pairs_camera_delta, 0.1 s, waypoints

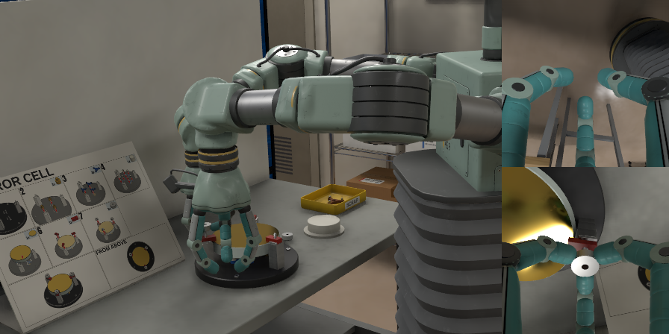R -97 137 1550, 6 96 27, -100 4 8, 20, tips 0 -18 132, 15 9 132, -15 9 132. L -37 143 1110, 6 96 27, -2 -27 96, 29, tips 0 23 146, 20 -11 147, -19 -11 147. Base. Camera 647, -6 -96 -27

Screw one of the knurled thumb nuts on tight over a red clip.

R: position x=-1 y=+2 z=+0 rotation rx=+0.0 ry=-0.1 rz=+0.0 grip=-14 thumb thumb_x=+0 thumb_y=+5 thumb_z=-3 index index_x=-9 index_y=-4 index_z=-5 middle middle_x=+8 middle_y=-4 middle_z=-5 | L: position x=+0 y=+0 z=+0 rotation rx=+0.1 ry=+0.0 rz=+0.1 grip=+1 thumb thumb_x=+0 thumb_y=+0 thumb_z=+0 index index_x=+0 index_y=+0 index_z=+0 middle middle_x=+0 middle_y=+0 middle_z=+0 | base forward=+0 left=+0 turn_left=+0.1
